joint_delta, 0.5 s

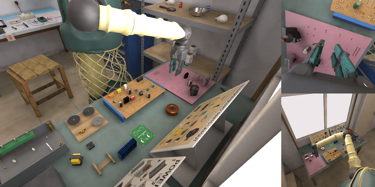R joints 121 61 48 113 99 73 -12, 668 -368 104, -1 -1 -100, -84 54 0, 32. Torso joints 579. Base. Camera 644 -1177 629, -18 71 -68, 97 24 0

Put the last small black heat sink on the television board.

R453386528418541464518506 B500500500
